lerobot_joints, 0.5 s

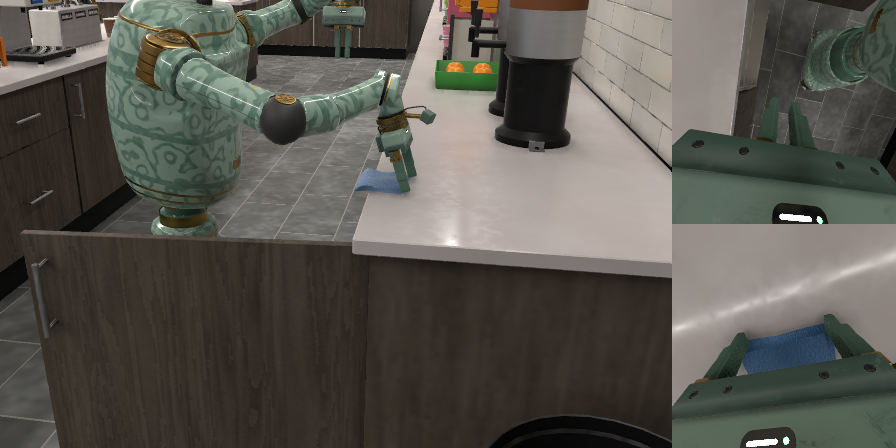R joints 83 27 -76 89 92 -106 97, 599 -131 887, 30 -2 -95, -8 -100 0, 100. L joints 122 69 -82 121 160 -116 7, 386 256 1106, 1 -29 -96, -100 0 -1, 14. Torso joints 269. Camera 659 -1584 1366, -14 91 -38, 99 16 1
{"right_j1.pos": 82.9, "right_j2.pos": 27.2, "right_j3.pos": -75.6, "right_j4.pos": 88.9, "right_j5.pos": 92.5, "right_j6.pos": -106.1, "right_j7.pos": 96.8, "right_grip.pos": 91, "left_j1.pos": 121.8, "left_j2.pos": 69.4, "left_j3.pos": -82.3, "left_j4.pos": 121.0, "left_j5.pos": 159.7, "left_j6.pos": -116.3, "left_j7.pos": 6.7, "left_grip.pos": 13, "t1.pos": 268.5}

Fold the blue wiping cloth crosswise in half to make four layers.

{"right_j1.pos": 81.9, "right_j2.pos": 32.2, "right_j3.pos": -77.8, "right_j4.pos": 102.1, "right_j5.pos": 94.0, "right_j6.pos": -108.6, "right_j7.pos": 103.0, "right_grip.pos": 91, "left_j1.pos": 121.8, "left_j2.pos": 69.3, "left_j3.pos": -82.3, "left_j4.pos": 120.9, "left_j5.pos": 159.7, "left_j6.pos": -116.4, "left_j7.pos": 6.8, "left_grip.pos": 13, "t1.pos": 268.3}
